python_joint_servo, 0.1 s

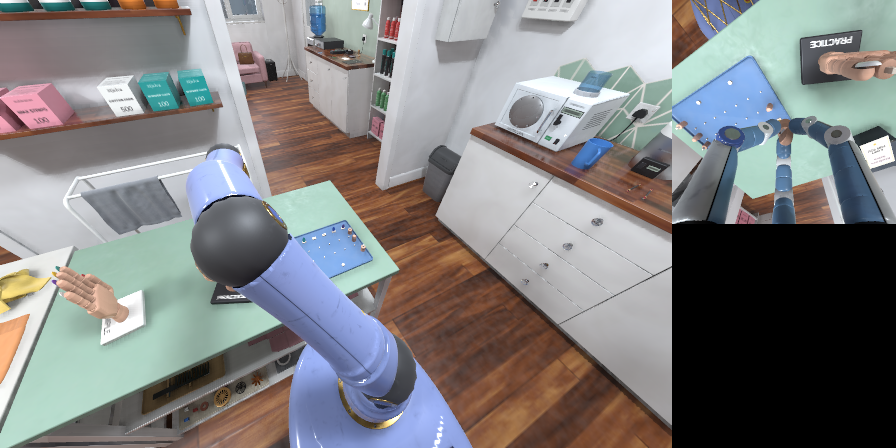R joints -54 31 -52 90 24 71 -33, 516 141 221, 1 -2 -100, 85 52 0, 13, tips 0 -13 146, 13 7 146, -14 8 146. Torso joints 527. Base. Camera 12 116 732, 62 -30 -72, -43 -90 0
arm.servo_j([-0.950, 0.547, -0.910, 1.566, 0.423, 1.242, -0.570])
arm.gripper.move(0.013)
arm.move_thumb(0.000, -0.013, 0.146)
arm.move_index(0.013, 0.007, 0.146)
arm.move_middle(-0.014, 0.008, 0.146)
torso.move(0.527)
base.move(0.000, 0.000, 0.000)

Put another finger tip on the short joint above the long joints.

arm.servo_j([-1.029, 0.575, -0.983, 1.503, 0.465, 1.314, -0.245])
arm.gripper.move(0.000)
arm.move_thumb(0.000, -0.005, 0.143)
arm.move_index(0.003, 0.002, 0.141)
arm.move_middle(-0.002, 0.001, 0.140)
